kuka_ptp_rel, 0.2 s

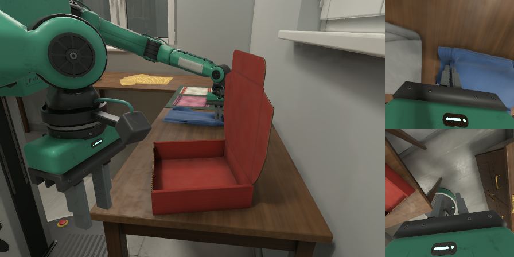R joints 68 88 -76 123 -95 83 -124, 419 -450 170, 1 0 -100, -34 -94 0, 30. L joints 64 43 -78 76 73 -79 -63, 665 329 18, 1 0 -100, -99 10 -1, 4. Torso joints 651. Base. Camera 554 -714 404, 0 92 -39, 100 1 2

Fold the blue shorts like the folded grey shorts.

R: PTP_REL {A1 -0.01, A2 0.11, A3 0.00, A4 0.08, A5 0.01, A6 -0.06, A7 -0.03}
L: PTP_REL {A1 0.51, A2 0.51, A3 0.28, A4 1.14, A5 0.19, A6 -0.87, A7 0.49}
L: GRIP(0.0)
